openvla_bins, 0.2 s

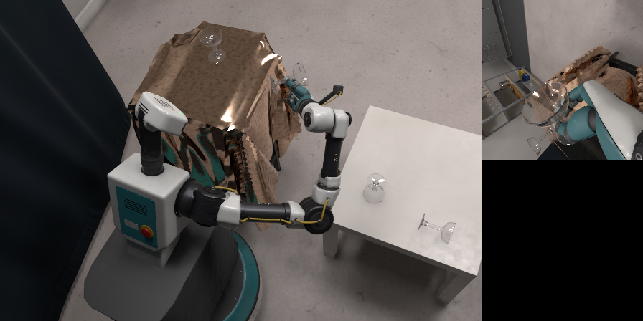R 150 -258 1504, -63 -71 32, 38 9 92, 9, tips 15 33 124, 24 56 125, 6 58 125, -10 43 56, -22 42 51. Camera 2112, -16 -48 -86

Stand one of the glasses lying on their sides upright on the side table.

102 120 121 143 147 94 0 128 128 128 128 128 128 128 128 128 128 128 128 128 128 128
